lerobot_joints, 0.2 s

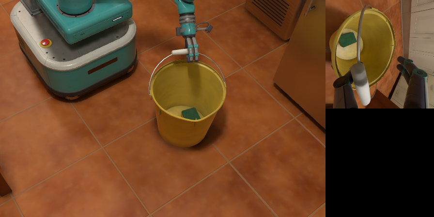R joints -45 50 97 -94 55 121, 514 221 334, 69 -33 -64, 58 -28 77, 71, tips 0 -42 123, 10 42 124, -10 43 124. Torso joints 6. Camera 1228 -474 1417, -45 36 -82, 58 81 4
{"j1.pos": -45.0, "j2.pos": 50.4, "j3.pos": 96.7, "j4.pos": -94.1, "j5.pos": 55.3, "j6.pos": 121.3, "grip.pos": 67, "thumb_x.pos": 0.0, "thumb_y.pos": -42.3, "thumb_z.pos": 123.1, "index_x.pos": 9.7, "index_y.pos": 42.5, "index_z.pos": 123.8, "middle_x.pos": -9.7, "middle_y.pos": 42.9, "middle_z.pos": 123.9, "t1.pos": 5.7}

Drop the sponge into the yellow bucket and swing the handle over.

{"j1.pos": -43.0, "j2.pos": 49.6, "j3.pos": 95.7, "j4.pos": -93.7, "j5.pos": 54.4, "j6.pos": 118.9, "grip.pos": 65, "thumb_x.pos": 0.0, "thumb_y.pos": -40.3, "thumb_z.pos": 123.1, "index_x.pos": 9.7, "index_y.pos": 41.5, "index_z.pos": 123.8, "middle_x.pos": -9.7, "middle_y.pos": 41.9, "middle_z.pos": 123.9, "t1.pos": 5.7}
